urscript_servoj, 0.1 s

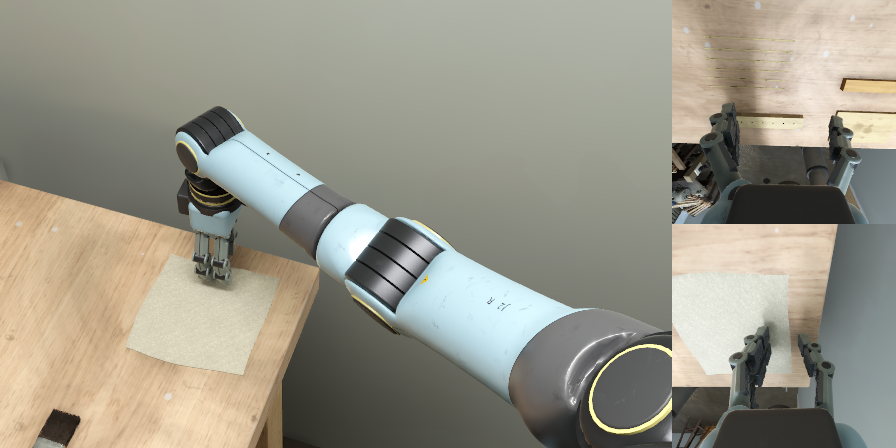R joints 43 35 35 26 -83 -31, 502 -598 904, 1 1 -100, 4 -100 -1, 38. L joints 52 0 60 0 -112 0, 614 241 1053, 0 0 -100, 0 -100 0, 104. Torso joints 582. Camera 171 81 1909, 16 -61 -78, -95 -30 4
servoj([0.7438, 0.6138, 0.6043, 0.4521, -1.4510, -0.5383]) # right
rq_move(163) # right
servoj([0.9010, -0.0001, 1.0544, -0.0003, -1.9494, -0.0002]) # left
rq_move(0) # left
set_torso([0.582])

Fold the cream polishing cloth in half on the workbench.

servoj([0.7415, 0.6112, 0.5979, 0.4522, -1.4418, -0.5396]) # right
